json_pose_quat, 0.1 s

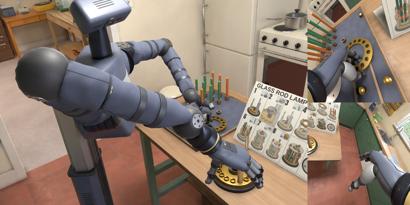R 413 -372 340, 0 0 -100, 100 0 0, 96, tips 15 -12 123, 21 106 124, 4 106 125, -13 107 122, -28 104 102. L 422 303 28, -10 -14 -99, -67 -72 17, 30, tips 15 -24 125, 23 -69 125, 6 -69 125, -10 -40 66, -21 -40 59. Base. Camera 287 -917 892, -8 87 -49, 99 3 -11
{"right": {"position": [0.413, -0.372, 0.340], "rotation": [0.000, -0.707, -0.707, 0.000], "gripper": 0.096, "thumb": [0.015, -0.012, 0.123], "index": [0.021, 0.106, 0.124], "middle": [0.004, 0.106, 0.125], "ring": [-0.013, 0.107, 0.122], "little": [-0.028, 0.104, 0.102]}, "left": {"position": [0.422, 0.303, 0.028], "rotation": [0.083, 0.928, -0.362, -0.022], "gripper": 0.030, "thumb": [0.015, -0.024, 0.125], "index": [0.023, -0.069, 0.125], "middle": [0.006, -0.069, 0.125], "ring": [-0.010, -0.040, 0.066], "little": [-0.021, -0.040, 0.059]}, "base": [0.000, 0.000, 0.000]}

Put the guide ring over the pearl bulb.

{"left": {"gripper": 0.023, "thumb": [0.016, -0.032, 0.123], "index": [0.023, -0.064, 0.125], "middle": [0.006, -0.066, 0.125], "little": [-0.021, -0.040, 0.058]}}
